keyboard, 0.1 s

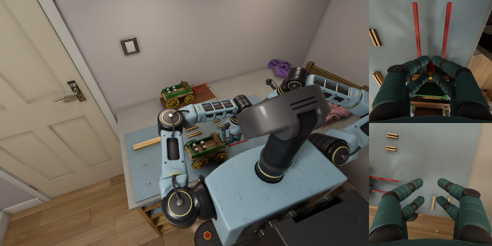R 349 644 654, -17 94 30, 87 0 49, 24, tips 19 -20 131, 19 20 131, -19 20 131, -19 -20 131. L 159 738 554, -14 99 1, 33 6 -94, 3, tips 19 10 131, 19 -10 131, -19 -10 131, -19 10 131. Base. Camera 1629, -6 74 67, 100 8 0

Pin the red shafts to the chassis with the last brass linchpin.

L> d1 f2
